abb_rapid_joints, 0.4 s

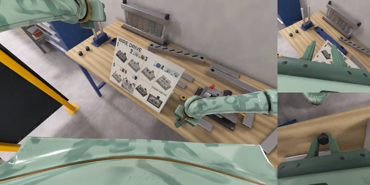R joints 66 48 -118 113 67 -67 135, 289 -230 24, 0 0 -100, 57 82 0, 26. L joints 94 46 -85 118 68 -94 -76, 564 180 430, 82 0 -57, 0 -100 0, 46. Torso joints 439. Base. Camera 102 2 660, 50 2 -87, 3 -100 0
T_ROB_R: MoveAbsJ [65.8,48.1,-117.5,112.9,66.6,-67.4,135.5], vmax, fine, tool0;
T_ROB_R: g_MoveTo 26.5;
T_ROB_L: MoveAbsJ [93.8,45.6,-85.3,117.9,67.9,-93.7,-75.9], vmax, fine, tool0;
T_ROB_L: g_MoveTo 45.6;
Set_torso [439.5];
Set_base [0.0,0.0,0.0];

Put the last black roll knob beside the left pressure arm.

T_ROB_R: MoveAbsJ [67.6,49.6,-117.3,115.7,68.3,-69.4,136.0], vmax, fine, tool0;
T_ROB_R: g_MoveTo 0.1;
T_ROB_L: MoveAbsJ [93.8,45.6,-85.3,117.9,67.9,-93.8,-75.8], vmax, fine, tool0;
Set_base [0.0,-0.1,0.0];
